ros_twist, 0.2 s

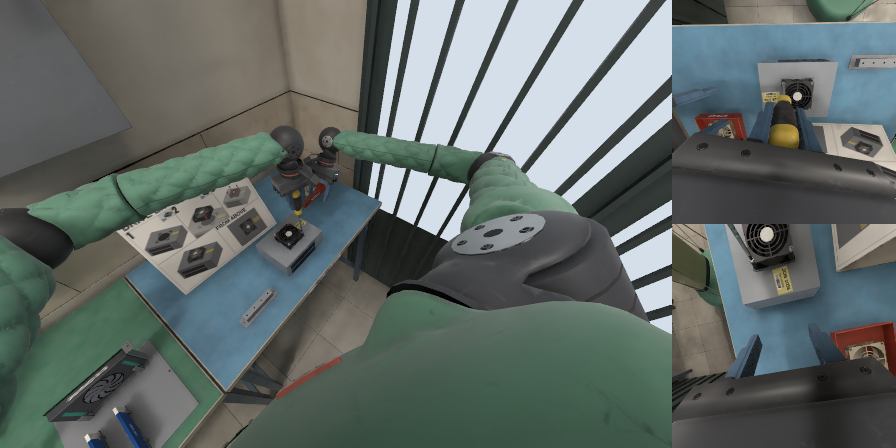R 680 -401 164, -11 41 -91, 96 28 1, 66. L 606 -273 254, 0 1 -100, -4 100 1, 29. Base. Head -38 50. Camera 126 -56 769, 50 -39 -77, -62 -79 0

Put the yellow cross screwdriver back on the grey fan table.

right_twist: {linear: {x: -0.002, y: 0.002, z: 0.002}, angular: {x: 0.00, y: 0.00, z: 0.00}}
right_gripper: {position: 0.066}
left_twist: {linear: {x: -0.008, y: 0.006, z: 0.017}, angular: {x: -0.01, y: -0.02, z: 0.04}}
left_gripper: {position: 0.000}
cmd_vel: {linear: {x: 0.000, y: 0.000}, angular: {z: 0.00}}
head: {pan: 0.00, tilt: 0.00}
